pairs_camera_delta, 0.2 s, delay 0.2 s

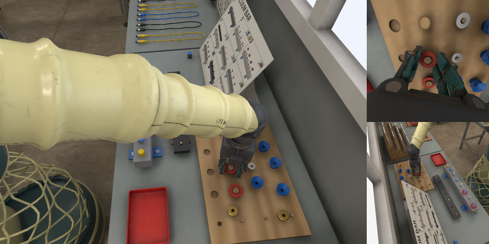R 142 131 698, 3 60 80, 97 19 -17, 36. Camera 668, -3 -60 -80

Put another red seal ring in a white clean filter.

position x=-1 y=-6 z=-8 rotation rx=+0.0 ry=+0.1 rz=+0.0 grip=-36
